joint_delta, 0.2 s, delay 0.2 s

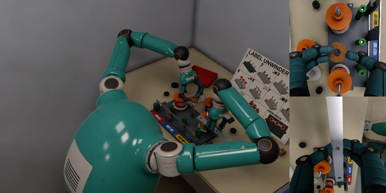R joints 114 67 -59 124 110 -100 -97, 387 -133 1001, 1 0 -100, -100 -5 -1, 17, tips 0 -18 144, 12 16 146, -12 16 145. L joints 118 79 -78 120 -69 65 -116, 454 112 981, 9 -40 -91, -99 1 -10, 28, tips 0 25 129, 12 -16 129, -12 -25 131. Torso joints 399. Base. Camera -437 -959 2104, 39 68 -63, 86 -51 -2

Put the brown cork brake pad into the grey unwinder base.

R500500500500501500500485t500535479i500471486m500472486 L470496487516461474510485t500496498i500500500m500507498 B500500500
